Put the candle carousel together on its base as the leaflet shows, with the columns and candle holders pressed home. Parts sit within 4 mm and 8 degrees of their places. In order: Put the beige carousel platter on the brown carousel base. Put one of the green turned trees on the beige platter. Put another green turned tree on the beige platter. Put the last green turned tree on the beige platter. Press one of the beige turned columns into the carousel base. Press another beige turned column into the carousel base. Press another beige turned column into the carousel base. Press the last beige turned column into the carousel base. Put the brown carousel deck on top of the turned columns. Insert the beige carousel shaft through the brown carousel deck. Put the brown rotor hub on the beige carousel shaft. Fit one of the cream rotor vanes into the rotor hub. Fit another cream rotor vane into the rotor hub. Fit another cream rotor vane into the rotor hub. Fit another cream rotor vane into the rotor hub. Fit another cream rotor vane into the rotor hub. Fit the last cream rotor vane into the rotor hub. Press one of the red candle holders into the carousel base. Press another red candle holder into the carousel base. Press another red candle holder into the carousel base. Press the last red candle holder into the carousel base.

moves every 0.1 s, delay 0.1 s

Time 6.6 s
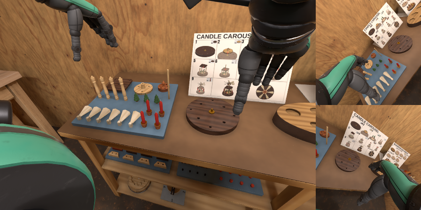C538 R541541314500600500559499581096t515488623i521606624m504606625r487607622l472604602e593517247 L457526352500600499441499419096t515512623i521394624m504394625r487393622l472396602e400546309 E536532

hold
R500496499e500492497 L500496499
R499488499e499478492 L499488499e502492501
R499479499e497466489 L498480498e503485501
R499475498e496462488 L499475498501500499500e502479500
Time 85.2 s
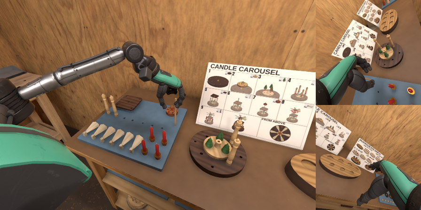C535 R635542239515597521557474578096t515488623i521606624m504606625r487607622l472604602e588539138 L502575361501600501403501478029t515475624i524431625m507431626r490460566l479461559e404538315 E536532

L448504533500496501500
L447504533499496501500
L447505533499496501500
L447506533499496501500
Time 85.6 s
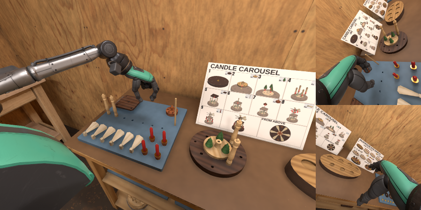C535 R635542239515597521557474578096t515488623i521606624m504606625r487607622l472604602e588539138 L479577376501600501404501472029t515475624i524431625m507431626r490460566l479461559e398533309 E536532

L447506533500497500500
L448507533500497500500
L449508533500497501500
L454508530500498501500
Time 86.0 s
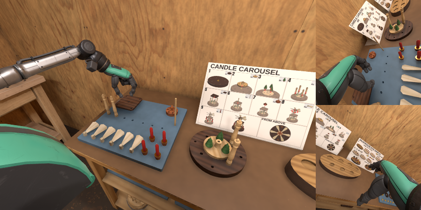C535 R635542239516597521557474578096t515488623i521606624m504606625r487607622l472604602e588539138 L456580390501600500406501467029t515475624i524431625m507431626r490460566l479461559e399533309 E536532

L460507526500498501500
L469506519
L479506513500499501500
L490503506
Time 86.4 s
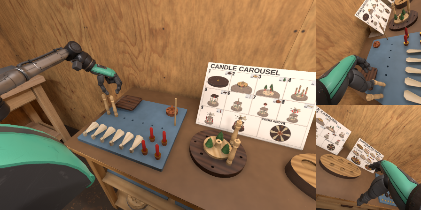C535 R635542239516597520557474578096t515488623i521606624m504606625r487607622l472604602e588539138 L440583401501600500406501465029t515475624i524432625m507431626r490460566l479461559e403538314 E536532

hold
hold
L500500500500500500500
hold
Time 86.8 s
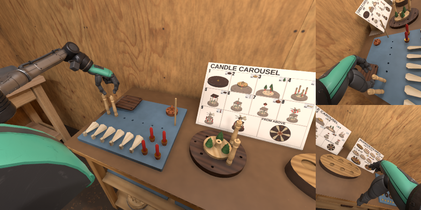C535 R635542239516597520557474578096t515488623i521606624m504606625r487607622l472604602e588539138 L438583402500600500407500464029t515475624i524431625m507431626r490460566l479461559e403538314 E536532

hold
L501508501
L501517501
L500518500
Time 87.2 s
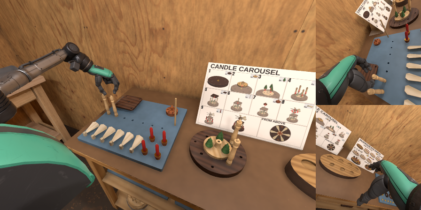C535 R635542239516597520557474578096t515488623i521606624m504606625r487607622l472604602e588539138 L439586402500600500407500464029t515475624i524431625m507431626r490460566l479461559e403539314 E536532

L500513500
L499507500
L500502500
hold
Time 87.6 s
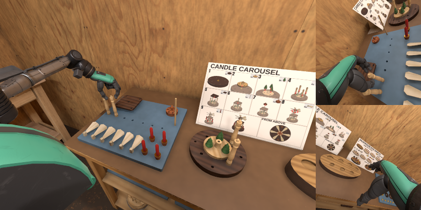C535 R635542239516597520557474578096t515488623i521606624m504606625r487607622l472604602e588539138 L438591402500600500407500464029t515475624i524431625m507431626r490460566l479461559e403539314 E536532

hold
L500501500t500497500i500502500m500504499
L500501499t500492500i500507500m500509499
Lt500496500i500504501m500501500
